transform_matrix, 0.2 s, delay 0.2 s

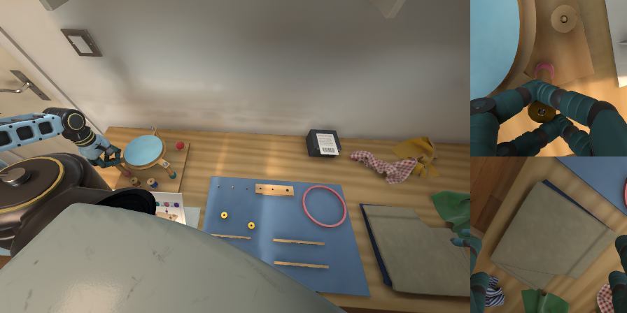R 375 -442 282, 1 1 -100, 50 87 1, 112, tips 19 -66 131, 19 66 131, -19 66 131, -19 -66 131. L 189 607 138, 0 1 -100, -99 -11 0, 0, tips 18 -6 125, 19 -10 130, -19 6 125, -19 10 132. Base. Head 29 57. Camera 109 30 713, 48 26 -84, 48 -88 0
right matrix: -0.868 0.497 0.006 0.375 0.497 0.868 0.006 -0.442 -0.002 0.008 -1.000 0.282; gripper: 0.112; thumb: 0.019 -0.066 0.131; index: 0.019 0.066 0.131; middle: -0.019 0.066 0.131; ring: -0.019 -0.066 0.131
left matrix: 0.107 -0.994 -0.002 0.189 -0.994 -0.107 0.007 0.607 -0.008 0.001 -1.000 0.138; gripper: 0.000; thumb: 0.018 -0.006 0.125; index: 0.019 -0.010 0.130; middle: -0.019 0.006 0.125; ring: -0.019 0.010 0.132
base: 0.000 0.000 0.000
head: 0.500 1.000

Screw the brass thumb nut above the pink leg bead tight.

right matrix: -0.868 0.497 0.005 0.377 0.497 0.868 0.004 -0.440 -0.002 0.006 -1.000 0.282
left matrix: 0.108 -0.994 -0.004 0.193 -0.994 -0.108 0.004 0.608 -0.004 0.003 -1.000 0.139; thumb: 0.019 -0.009 0.124; index: 0.019 0.010 0.121; middle: -0.019 0.016 0.120; ring: -0.019 -0.017 0.119
head: 0.499 0.998
